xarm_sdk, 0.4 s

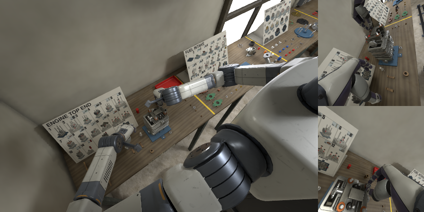R 479 72 228, 0 0 -100, 98 -21 0, 3, tips 14 34 124, 17 59 125, 6 45 63, -10 42 56, -22 41 51. L 417 296 170, 0 0 -100, -67 74 0, 81, tips 15 2 124, 24 -95 125, 6 -95 125, -10 -40 66, -21 -39 59. Base. Camera 88 344 950, 44 -31 -84, -58 -82 0
right.set_servo_cartesian([479.1, 71.7, 228.3, -179.9, -0.2, 78.1])
right.set_gripper_position(23)
right.move_thumb(14.5, 34.5, 123.7)
right.move_index(16.6, 58.9, 125.4)
right.move_middle(6.4, 45.2, 63.1)
right.move_ring(-9.8, 42.3, 56.3)
right.move_little(-21.7, 41.4, 51.2)
left.set_servo_cartesian([417.2, 296.2, 169.6, 179.8, 0.2, -137.9])
left.set_gripper_position(721)
left.move_thumb(15.0, 1.6, 124.4)
left.move_index(23.5, -94.8, 125.4)
left.move_middle(6.1, -94.9, 125.3)
left.move_ring(-10.4, -40.4, 65.8)
left.move_little(-21.4, -39.1, 59.3)
base.move(0.0, 0.0, 0.0)

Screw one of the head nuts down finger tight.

right.set_servo_cartesian([478.5, 73.0, 228.1, -179.9, 0.0, 78.3])
right.set_gripper_position(125)
right.move_thumb(14.5, 26.6, 123.7)
right.move_index(15.7, 68.2, 125.3)
right.move_middle(6.4, 44.2, 66.1)
right.move_ring(-9.8, 40.6, 60.3)
right.move_little(-21.7, 40.4, 54.1)
left.set_servo_cartesian([417.1, 296.5, 169.6, 179.8, 0.2, -137.9])
left.set_gripper_position(722)
left.move_thumb(15.1, 1.9, 124.7)
left.move_middle(6.1, -94.7, 125.3)
left.move_ring(-10.4, -40.3, 65.4)
left.move_little(-20.7, -38.6, 59.5)
base.move(0.0, 0.1, 0.0)
